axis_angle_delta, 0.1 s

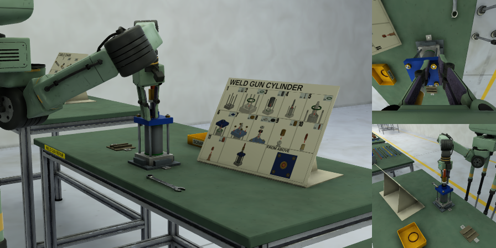R 628 29 173, 10 11 -99, -99 10 -9, 19. Base. Camera -193 -1353 408, 56 81 -17, 82 -57 0

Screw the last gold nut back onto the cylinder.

position: 0.3 0.0 0.0; rotation: -0.11 -0.11 0.99 28.6; gripper: 1.8
base: 0.0 0.0 0.0
